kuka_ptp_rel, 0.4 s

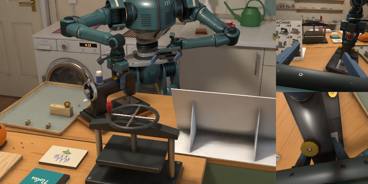R joints 91 60 -95 98 -90 86 -73, 466 -321 163, -1 0 -100, -94 -35 1, 48. L joints 66 28 -101 127 -29 -63 -99, 413 -74 230, 76 -64 -6, -64 -74 -21, 110. Torso joints 478. Base. Camera 2088 -741 888, -87 27 -42, 31 95 -3

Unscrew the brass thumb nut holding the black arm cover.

R: PTP_REL {A1 0.36, A2 0.22, A3 0.28, A4 0.29, A5 0.02, A6 0.39, A7 0.14}
R: GRIP(34.0)
L: PTP_REL {A1 -0.01, A2 0.03, A3 -0.01, A4 0.07, A5 -0.03, A6 -0.04, A7 -0.01}
SET_base({forward -0.4, left -0.1, turn_left -0.04})
